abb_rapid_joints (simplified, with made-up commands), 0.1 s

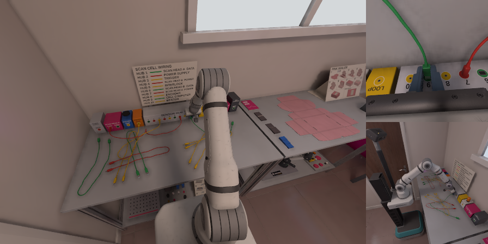R joints 10 46 95 18 14 -26, 724 -95 48, 43 0 -90, -1 100 0, 14. Torso joints 572. Base. Camera 4 132 727, 70 -16 -70, -22 -97 0
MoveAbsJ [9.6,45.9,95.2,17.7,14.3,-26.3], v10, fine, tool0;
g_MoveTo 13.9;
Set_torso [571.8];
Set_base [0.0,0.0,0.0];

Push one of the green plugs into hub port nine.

MoveAbsJ [9.4,46.9,93.0,16.3,15.3,-24.7], v100, fine, tool0;
g_MoveTo 0.0;
